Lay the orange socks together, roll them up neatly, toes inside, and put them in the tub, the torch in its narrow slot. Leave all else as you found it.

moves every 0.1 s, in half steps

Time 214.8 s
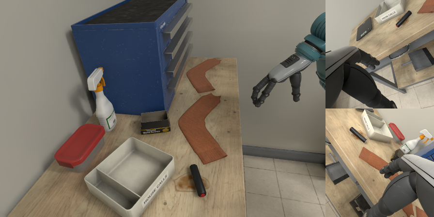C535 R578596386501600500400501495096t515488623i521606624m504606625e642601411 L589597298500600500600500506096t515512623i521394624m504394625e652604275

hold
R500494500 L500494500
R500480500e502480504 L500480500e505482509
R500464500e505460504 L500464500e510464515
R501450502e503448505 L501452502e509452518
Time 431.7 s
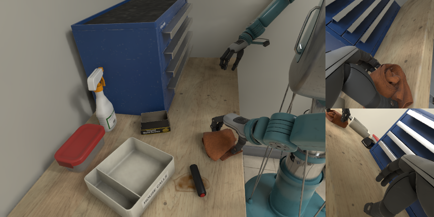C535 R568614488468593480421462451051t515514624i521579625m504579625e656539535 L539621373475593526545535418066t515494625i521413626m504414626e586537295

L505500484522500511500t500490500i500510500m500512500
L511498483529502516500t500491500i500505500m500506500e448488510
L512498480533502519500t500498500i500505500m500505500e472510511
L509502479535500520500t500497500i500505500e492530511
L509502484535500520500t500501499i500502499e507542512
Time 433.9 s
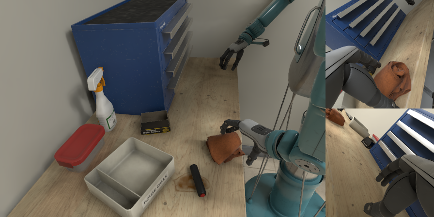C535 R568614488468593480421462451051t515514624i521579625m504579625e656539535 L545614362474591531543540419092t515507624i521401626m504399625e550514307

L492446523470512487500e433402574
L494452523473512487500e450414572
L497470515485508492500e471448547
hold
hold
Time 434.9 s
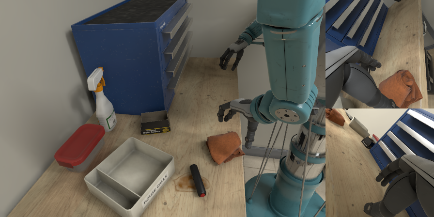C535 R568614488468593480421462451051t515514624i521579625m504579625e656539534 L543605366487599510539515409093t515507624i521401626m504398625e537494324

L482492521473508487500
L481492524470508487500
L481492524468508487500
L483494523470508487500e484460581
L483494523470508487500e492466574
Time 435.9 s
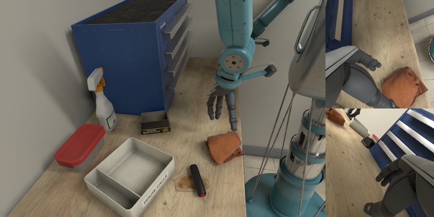C535 R568614488468593480421462451051t515514624i521579625m504579625e656539535 L536602374504595469527469409093t515507624i521401626m504398625e531479355

hold
L496500502501500502500
L489498506505498504500
L481498510507496510500e504504473
L469496514510494515500e505508459
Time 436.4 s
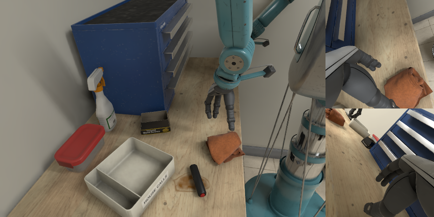C535 R568614488468593480422462451051t515514624i521579625m504579625e656539535 L534602375501596472530473409093t515507624i521401626m504398625e531479353

L458494518512492518500e505512450
L447490519513488525500e507516442
L440486514512484527500e512524433
L433484506509480529500e517530423
L427482496504478529500e522540418
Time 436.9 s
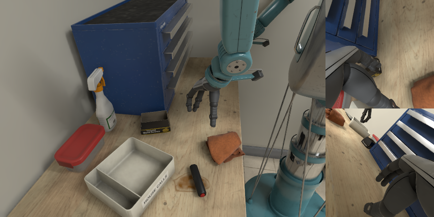C535 R568614488468593480422462451051t515514624i521579625m504579625e656539535 L519599380483597481545490411093t515507624i521401626m504398625e534484337

L432486484501474527500e525550416
L439486471496470522500e533558417
L451492460491470516500e538568418
L467500456488472507500e541578424
L486508453486474494500e544584433
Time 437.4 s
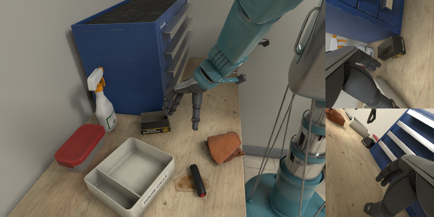C535 R568614488468593480421462451051t515514624i521579625m504579625e656539535 L505596372474592470567495426093t515507624i521401626m504398625e542500316

L504516457484480483500e546590441
L520522469487490475500e546594455
L528522480489502472500e546590466
L536522492495510469500e542586477
L540520503501518468500e540582485
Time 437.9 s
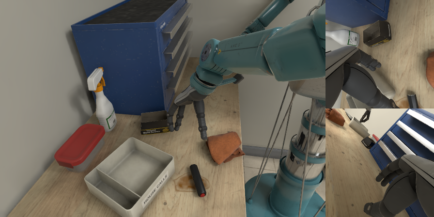C535 R568614488468593480422462451051t515514624i521579625m504579625e656539535 L511601364496591460568473432093t515508624i521401626m504398625e554523305

L542516514507522467500e537578494
L540510524511526469500e533572503
L538506529515528474500e531566506
L537504530518528479500e527560508
L531500529520526482500e524552510
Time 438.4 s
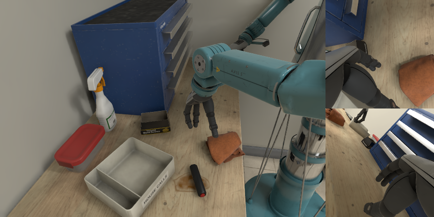C535 R568614488468593480422462451051t515514624i521579625m504579625e656539535 L521604370511594469542467416093t515508624i521401626m504398625e563541305

L526498527519524485500e520542512
L521496523517520489500e516534512
L514498518512514493500e512524510
L508498511507508496500e506516506
L506500506504504498500
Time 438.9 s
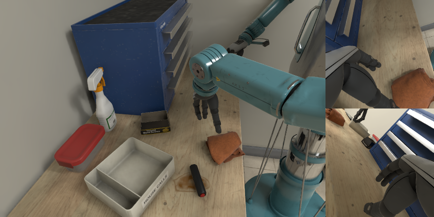C535 R568614488468593480421462451051t515514624i521579625m504579625e656539535 L526603376516596479525475406093t515508624i521401626m504398625e566549307

hold
L500500500
hold
hold
L514504492503502501500t500504499i500494498m500496500
L530508484505504504500t500505499i500493498m500495500
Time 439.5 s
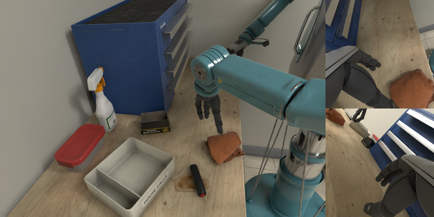C535 R568614488468593480421462451051t515514624i521579625m504579625e656539535 L528604375515597481524477406096t515509624i521399626m504396625e568549307

L543516479508506507500
L545524478509506509500
L537536480510506510500
L526546486510508510500
L516554491509506509500
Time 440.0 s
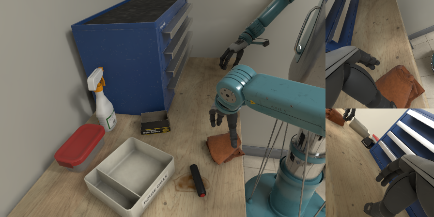C535 R568614488468593480421462451051t515514624i521579625m504579625e656539535 L537613371506599489520488403096t515512623i521394624m504394625e584552302

L507554496508504507500
L501550497506502506500
L502542499505502504500
L502526499
hold
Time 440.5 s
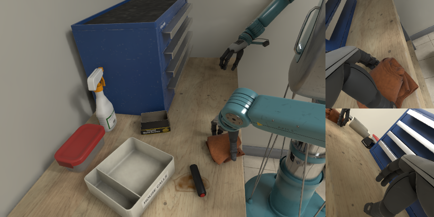C535 R568614488468593480421462451051t515514624i521579625m504579625e656539535 L538623371502600493519493402096t515512623i521394624m504394625e589556304

L498500501501500502500
hold
L500500500
L500500500t500490501i500505501m500506500
L498500501t500484501i500511501m500512500
L497500504t500485501i500512501m500512500
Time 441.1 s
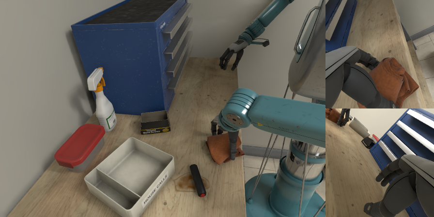C535 R568614488468593480421462451051t515514624i521579625m504579625e656539535 L538623371501600493519493402088t515503624i521400625m504399625e589556304

L498502505498500501500t500488500i500512500m500512500
Lt500487500i500511500m500512500
L500500504t500486500i500511500m500512500
L500500504499500498500t500488500i500511500m500512500
Lt500497500i500511500m500511500
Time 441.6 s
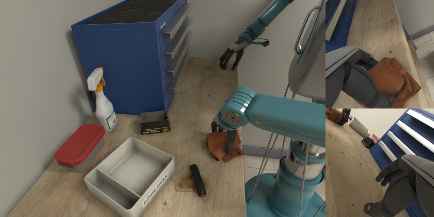C535 R568614488468593480421462451051t515514624i521579625m504579625e656539535 L537623372501600492519492402050t515484624i521418626m504418625e588556304

L499502503498500501500t500498500i500505500m500505500
L497502504t500502500i500501500m500501500
Lt500496500i500502500m500501500
Lt500493499i500505499
Lm500502499
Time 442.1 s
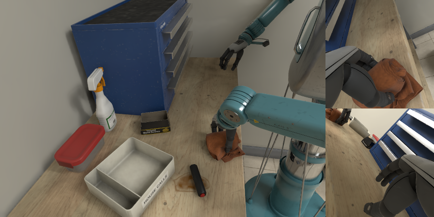C535 R568614488468593480421462451051t515514624i521579625m504579625e656539535 L537623373501600492519492402041t515481624i521426625m504424625e588557305

Lt501494499i500505499m500503499
L501500502m500503500
hold
Lt500499500m500502500
hold
Lt500501500m500501500
Li500500501
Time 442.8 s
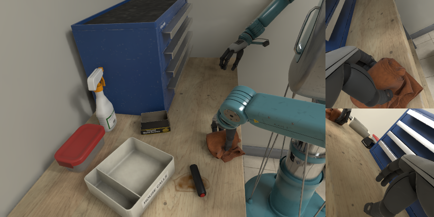C535 R568614488468593480421462451051t515514624i521579625m504579625e656539535 L537623373501600492519492402033t515477624i521430625m504428625e588557305

L499494503499500498500t500501501i500499501
L498484505497498499500
L496476509495496498500
L492472511495496498500t500499500i500501500m500501500
L490468512495496498500
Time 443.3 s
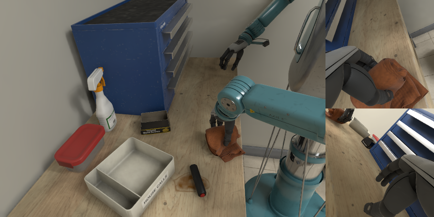C535 R568614488468593480421462451051t515514624i521579625m504579625e656539535 L536618375503599488521488403034t515477625i521429626m504429625e585557305

L490464510495494498500
L489462508495494498500i500501500
L485462506492494498500
L482462501492492498500
L480460497495488498500
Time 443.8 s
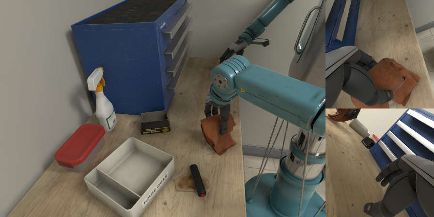C535 R568614488468593480421462451051t515514624i521579625m504579625e656539535 L532608376505598482527482405033t515477624i521430626m504429625e579555305

L478460493496486497500e485496501
L475462491496484497500
L470466487495484498500
L468468483495486498500
L465470482495486498500
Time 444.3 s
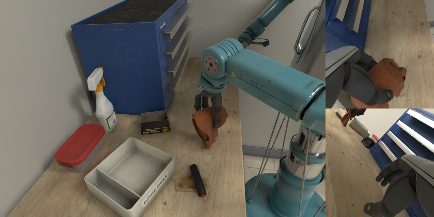C535 R568614488468593480421462451051t515514624i521579625m504579625e656539535 L525599372509597480539478411033t515477624i521430626m504429625e574552306

L465472480495484498500
L460474476495482498500
L459482474496482497500
L456488473497482499500
L457490471497480499500
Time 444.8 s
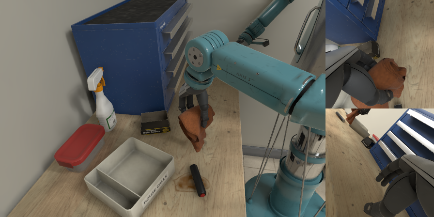C535 R568614488468593480421462451051t515514624i521579625m504579625e656539535 L515594366514596478552474419033t515477624i521430626m504429625e569549306

L457490471497480499500
L457492471497482499500
L459494470500484500500
L461494469500484500500
L462496468498484501500
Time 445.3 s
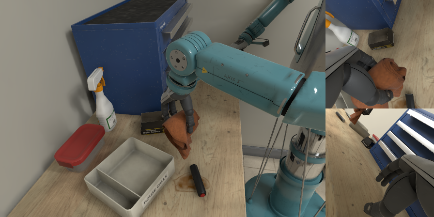C535 R568614488468593480421462451051t515514624i521579625m504579625e656539535 L504592358519596480564472429033t515477624i521430626m504429625e566547306

L462496468498484501500
L463496470498484501500
L464496471499484498500
L466498471499486498500
L466496471498488501500
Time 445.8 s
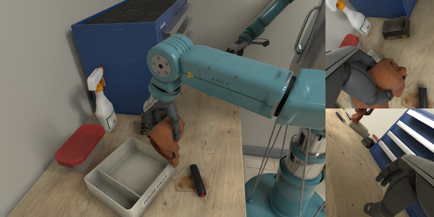C535 R568614488468593480421462451051t515514624i521579625m504579625e656539535 L495591350522596482573471438033t515477624i521430626m504429625e562545307

L469498471498488501500
L471498472498488501500
L472500474500488500500
L473498476500490500500
L476500477498492501500
